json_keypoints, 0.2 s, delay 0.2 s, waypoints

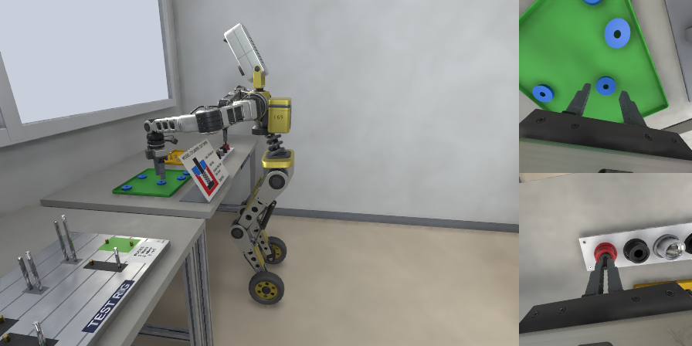R 276 -175 78, 0 0 -100, -9 100 0, 9. L 415 400 49, 0 0 -100, -70 71 0, 52. Base. Camera -151 1414 449, 12 -93 -34, -99 -13 0
{"right": {"points": [276.4, -175.5, 198.3, 277.5, -189.6, 78.3, 275.0, -161.2, 78.3]}, "left": {"points": [415.3, 400.2, 169.4, 389.8, 425.8, 49.4, 440.7, 374.4, 49.4]}, "base": [0.0, 0.0, 0.000]}

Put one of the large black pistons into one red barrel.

{"right": {"points": [276.1, -175.6, 192.3, 277.3, -188.3, 72.3, 275.2, -162.5, 72.3]}, "left": {"points": [416.0, 400.4, 169.9, 390.4, 426.0, 49.9, 441.3, 374.6, 50.0]}, "base": [-0.9, 0.0, 0.000]}
